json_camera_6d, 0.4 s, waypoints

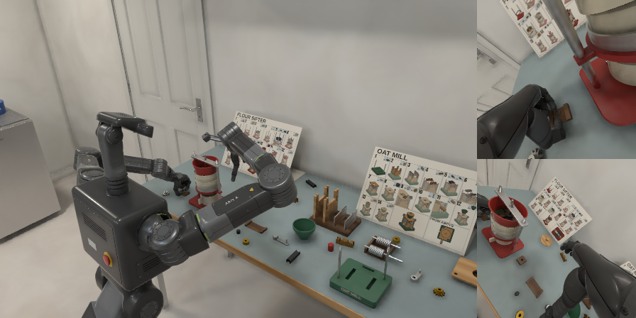R 4 47 1484, 4 89 45, 34 -44 83, 96, tips 13 -27 114, 21 122 114, 4 122 115, -13 123 111, -29 119 91. L -266 165 1889, 9 86 49, -54 46 -71, 9, tips 17 -30 106, 18 -64 108, 7 -44 74, -10 -41 66, -21 -39 59. Base. Camera 991, -6 -89 -46
{"right": {"position": [0.004, 0.047, 1.484], "rotation": [-0.939, -0.120, 0.322, 0.341, -0.437, 0.832], "gripper": 0.096, "thumb": [0.013, -0.027, 0.114], "index": [0.021, 0.122, 0.114], "middle": [0.004, 0.122, 0.115], "ring": [-0.013, 0.123, 0.111], "little": [-0.029, 0.119, 0.091]}, "left": {"position": [-0.266, 0.165, 1.889], "rotation": [0.838, 0.206, -0.506, -0.539, 0.458, -0.707], "gripper": 0.009, "thumb": [0.017, -0.030, 0.106], "index": [0.018, -0.064, 0.108], "middle": [0.007, -0.044, 0.074], "ring": [-0.010, -0.041, 0.066], "little": [-0.021, -0.039, 0.059]}, "base": [0.000, 0.000, 0.000]}

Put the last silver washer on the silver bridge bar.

{"right": {"position": [0.004, 0.047, 1.484], "rotation": [-0.939, -0.120, 0.322, 0.341, -0.438, 0.832], "gripper": 0.096, "thumb": [0.015, -0.028, 0.113], "index": [0.021, 0.122, 0.113], "middle": [0.004, 0.122, 0.115], "ring": [-0.012, 0.122, 0.112], "little": [-0.029, 0.119, 0.091]}, "left": {"position": [-0.269, 0.168, 1.885], "rotation": [0.838, 0.206, -0.506, -0.539, 0.459, -0.706], "gripper": 0.010, "thumb": [0.017, -0.029, 0.108], "index": [0.018, -0.064, 0.108], "middle": [0.007, -0.044, 0.074], "ring": [-0.010, -0.041, 0.066], "little": [-0.021, -0.039, 0.059]}, "base": [0.000, 0.000, 0.000]}
